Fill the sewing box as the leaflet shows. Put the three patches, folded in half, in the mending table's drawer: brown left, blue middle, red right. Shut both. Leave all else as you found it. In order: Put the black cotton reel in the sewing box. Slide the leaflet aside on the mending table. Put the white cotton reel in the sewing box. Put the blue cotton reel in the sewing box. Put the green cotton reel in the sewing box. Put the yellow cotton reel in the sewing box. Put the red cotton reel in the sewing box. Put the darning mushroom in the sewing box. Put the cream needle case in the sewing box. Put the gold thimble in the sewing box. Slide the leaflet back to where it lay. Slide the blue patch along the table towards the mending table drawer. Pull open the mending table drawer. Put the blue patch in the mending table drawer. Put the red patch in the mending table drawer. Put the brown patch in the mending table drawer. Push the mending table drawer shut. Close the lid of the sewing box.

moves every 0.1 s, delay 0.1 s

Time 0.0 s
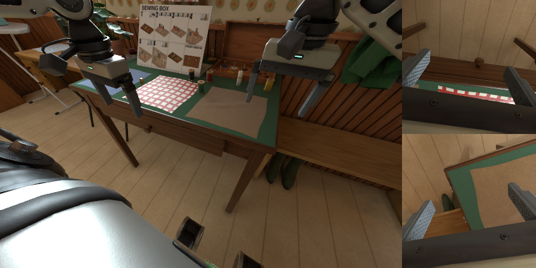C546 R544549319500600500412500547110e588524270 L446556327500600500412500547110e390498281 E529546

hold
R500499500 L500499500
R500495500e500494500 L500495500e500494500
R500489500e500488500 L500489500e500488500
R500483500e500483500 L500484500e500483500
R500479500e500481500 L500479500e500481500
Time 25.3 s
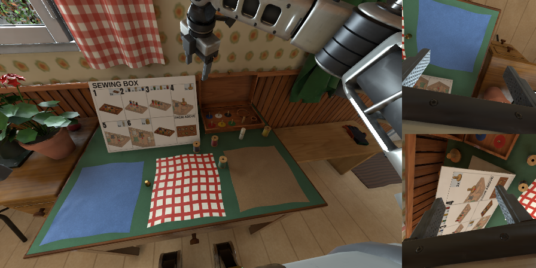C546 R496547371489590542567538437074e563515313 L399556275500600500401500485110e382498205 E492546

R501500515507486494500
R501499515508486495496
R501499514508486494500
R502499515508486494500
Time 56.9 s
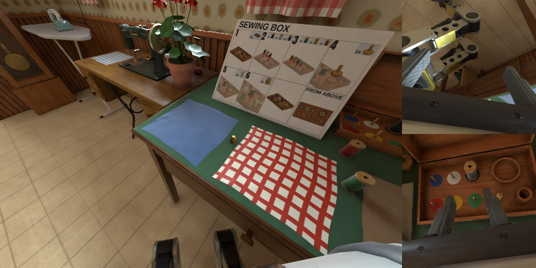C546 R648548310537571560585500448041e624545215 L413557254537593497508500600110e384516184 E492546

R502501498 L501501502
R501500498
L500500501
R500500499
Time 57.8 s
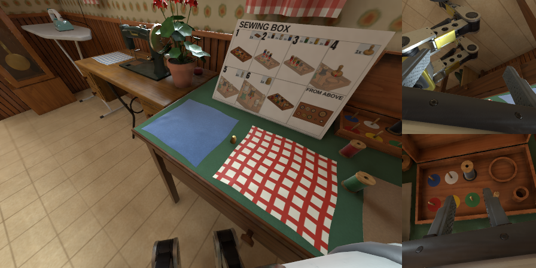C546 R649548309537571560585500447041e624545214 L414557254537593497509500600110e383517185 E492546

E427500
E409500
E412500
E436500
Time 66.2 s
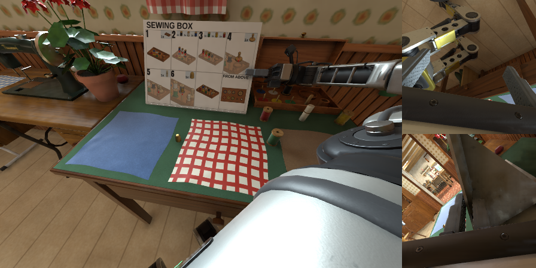C546 R540550376401501515513549586011e608523302 L412557212535593514463500593110e416517137 E465546

hold
R500500500500500500497
hold
hold
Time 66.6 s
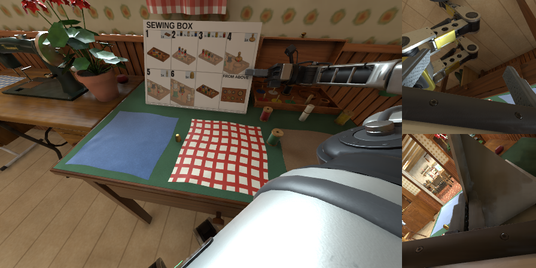C546 R540550376401501515513550586003e609523302 L412557212535593514463500593110e416517137 E465546

hold
R500501500500500500497
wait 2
R500501500501499500504
hold
R499501500
R498501501
R496501501
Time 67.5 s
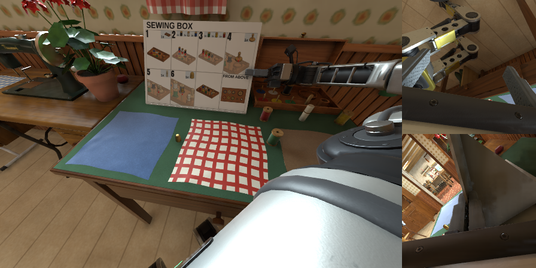C546 R539550376401501515513550586003e608523302 L412557212535593514463500593110e416517137 E465546

R496501500
R496501499
R495501499
R496501500
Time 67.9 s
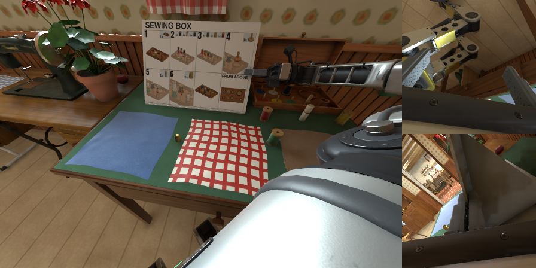C546 R538550376401501515513550586003e608523302 L412557212535593514463500593110e416517137 E465546

R497501501
hold
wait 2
R497501500
R496501500500501500500
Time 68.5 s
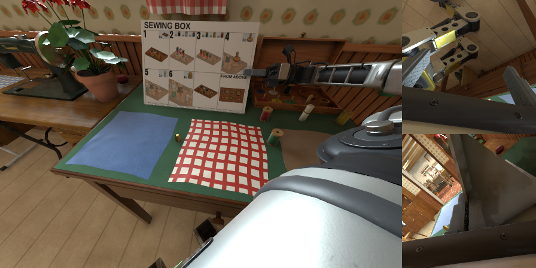C546 R538550376401501515513550586003e608524302 L412557212535593514463500593110e416517137 E465546

R492501498
R490501497501502500500
R488501496501502500500
R488501495500502500500
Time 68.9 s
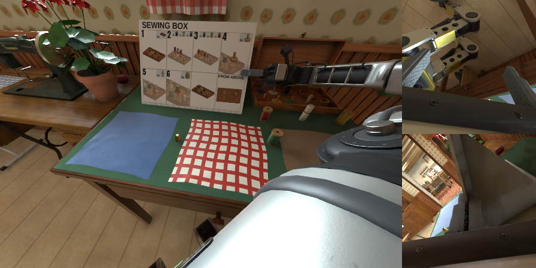C546 R535550375401501517515550586003e608523302 L412557212535593514463500593110e416517137 E465546

R487501495500502500500
R487501495500502500500
R487502496500502500500
R487502496501502500500
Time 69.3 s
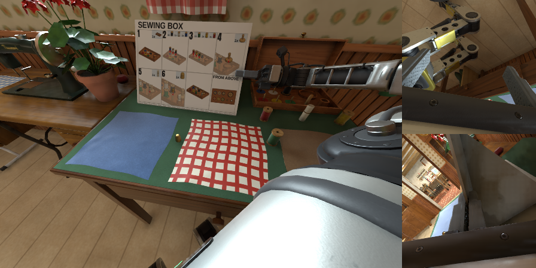C546 R529550373402501520518550585003e609522300 L412557212535593514463500593110e416517137 E465546

R487502495501503500500
R486502495500503500500
R486502495500502500500
R486502496500502500500
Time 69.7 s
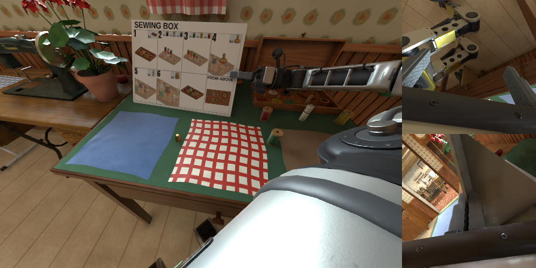C546 R524550371403501524521550584003e609522299 L412557212535593514463500593110e416517137 E465546

R487501496500502500500
R489501496500502500500
R492501497
hold
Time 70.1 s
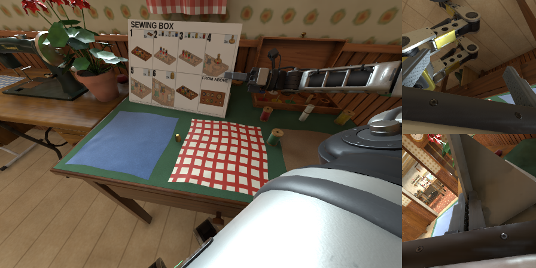C546 R520550369404501526523550584003e610522299 L412557212535593514463500593110e416517137 E465546

R497501500
hold
hold
hold
R499501500501500500525
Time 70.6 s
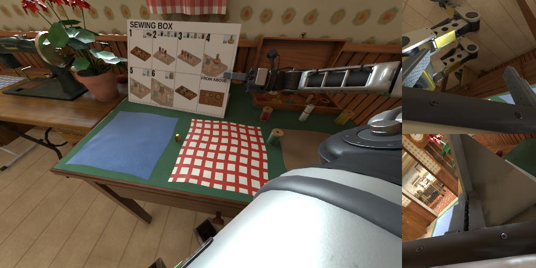C546 R519550369404500527523550584003e610522299 L412557212535593514463500593110e416517137 E465546

hold
hold
hold
hold
R500500500
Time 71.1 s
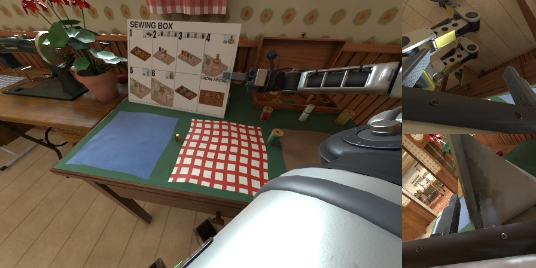C546 R519550369404500527523549584028e610522299 L412557212535593514463500593110e416517137 E465546

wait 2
R502500499
R504500499500500500503
R508499498
R511500497500500500504
R514500496
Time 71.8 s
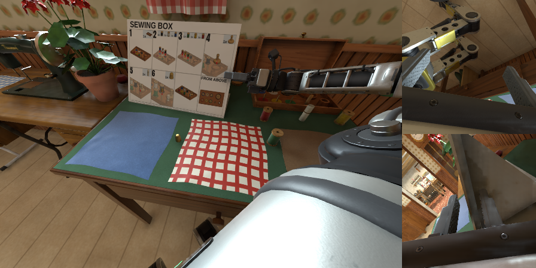C546 R521550368404500527523549584033e610521297 L412557212535593514463500593110e416517137 E465546

R516500495500500500503
R517500494
R516501495
R509500497
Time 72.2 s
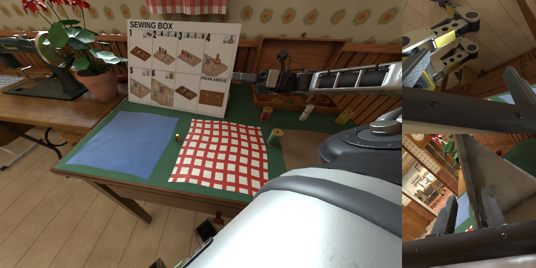C546 R527550366404500527523549584036e611518294 L412557212535593514463500593110e416517137 E465546

R503500499
hold
hold
R501501501500500498500
R503501503501500496504
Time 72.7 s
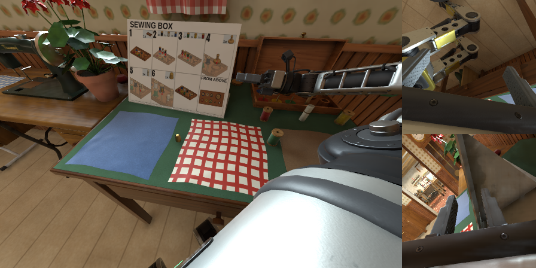C546 R530550366404500527523549584036e612517293 L412557212535593514463500593110e416517137 E465546

R507502505502500493500
R510503506503500490500
R512504506503500487500
R514505507504500486500
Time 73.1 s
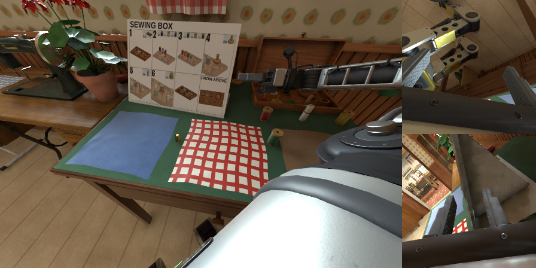C546 R533551367404509527528544585040e612515293 L412557212535593514463500593110e416517137 E465546

R515505508504499485500
R516504508504499485500
R515504508504498485500
R514504509503498485505
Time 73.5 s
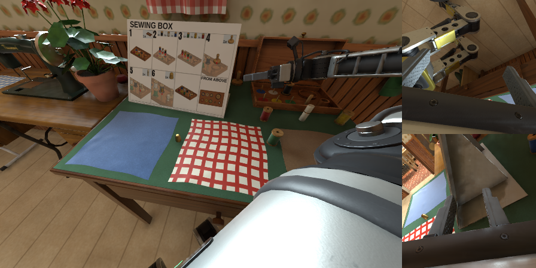C546 R540553371409531527536530588040e610510292 L412557212535593514463500593110e416517137 E465546

R513504511503499486500
R511505512503501486497
R506505516502504487500
R503505520502507488500
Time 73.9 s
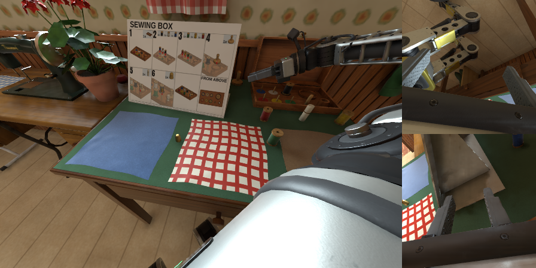C546 R545555376417549528541517589042e607505295 L412557212535593514463500593110e416517137 E465546

R502506522501508488500
R501506523500509488500
R500505523499510488500
R499504522499509488500
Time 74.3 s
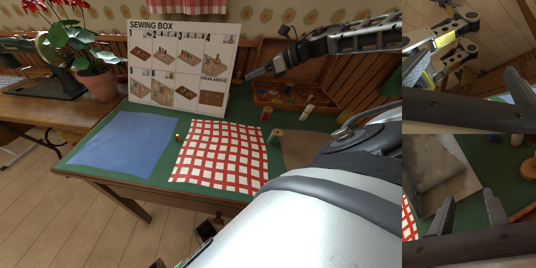C546 R546558386432562538554508584042e602500300 L412557212535593514463500593110e416517137 E465546

R499504520499508490500
R499503517499507492500
R499502512499505494500
R499501507499503496500
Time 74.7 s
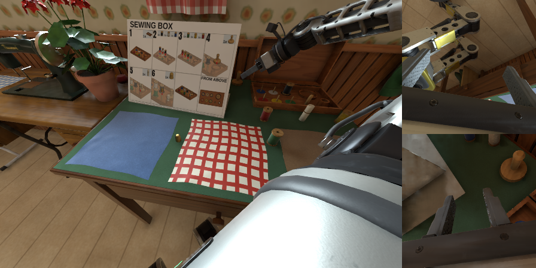C546 R545559394446572544564501577042e594494306 L412557212535593514463500593110e416517137 E465546

hold
hold
R501500500
hold
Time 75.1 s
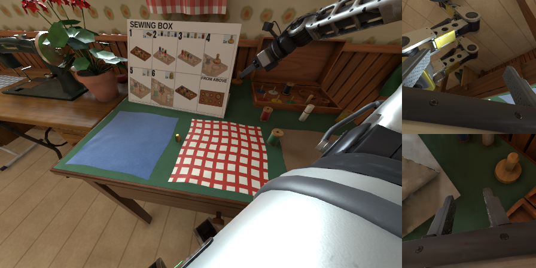C546 R545559395449573544565500576042e592493307 L412557212535593514463500593110e416517137 E465546

hold
Re504505500
Re509511499
Re512515498
Re513518499
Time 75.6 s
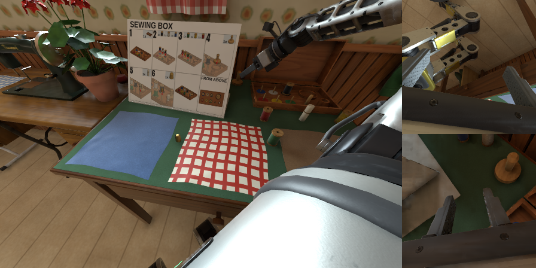C546 R545560396449573544565500576042e596497306 L412557212535593514463500593110e416517137 E465546

Re513520499
Re512521499
Re510521500
Re510523500
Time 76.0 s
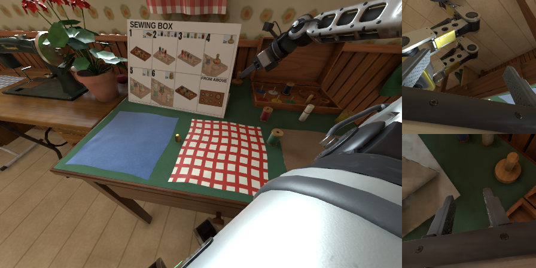C546 R545560395449573544565500576042e600504306 L412557212535593514463500593110e416517137 E465546

Re509523500
Re507524502
Re506524501
Re504522502
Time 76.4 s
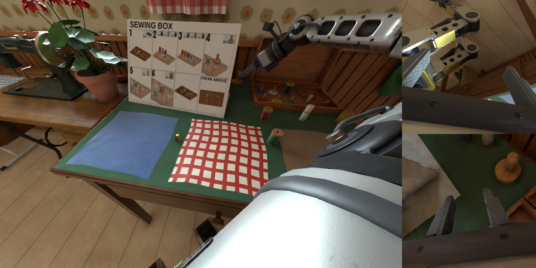C546 R545559396449573544565500576042e604516306 L412557212535593514463500593110e416517137 E465546

Re503520502
Re502515501
Re501511501
Re501510501
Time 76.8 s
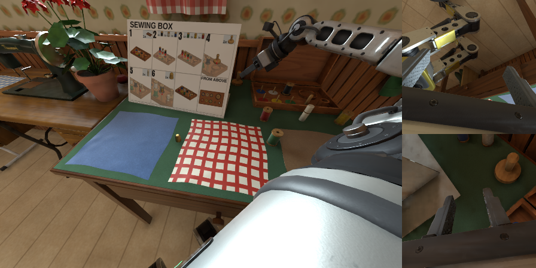C546 R545559396449573544565500576042e605523306 L412557212535593514463500593110e416517137 E465546

Re501510501
hold
Re500507502
Le500499500
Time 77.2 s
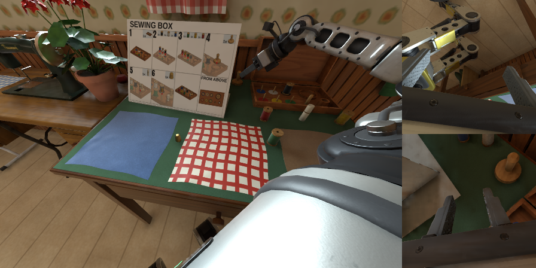C546 R545559395449573544565500576042e605526307 L412557212535593514463500593110e416517137 E465546

Re500506501 Le500497500
hold
Re500507502
hold
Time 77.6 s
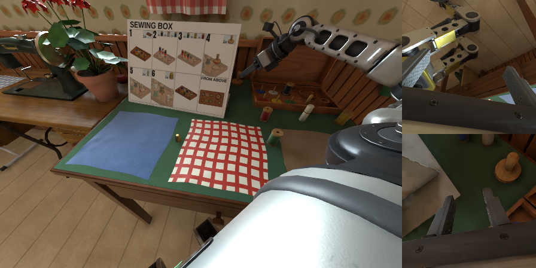C546 R545559396448573544565500576042e605528307 L412557212535593514463500593110e416517137 E465546

hold
Re500505501 Le499500500
hold
hold
